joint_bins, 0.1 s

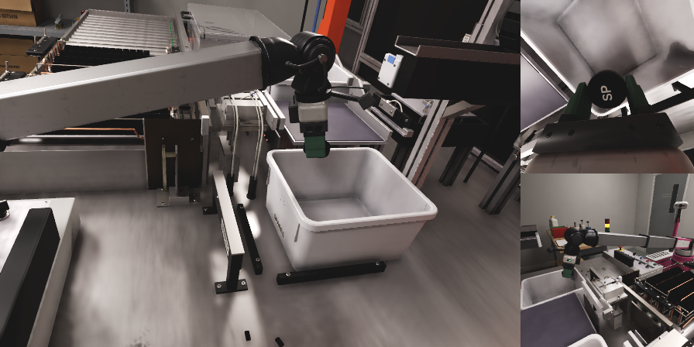R joints 84 101 392 385 -7 -87 -152, 59 -1331 212, -10 -25 -96, -92 39 -1, 55. Camera -502 -1025 537, 79 -27 -55, -24 -96 13

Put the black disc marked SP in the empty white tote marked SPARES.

128 126 127 128 128 130 128 121
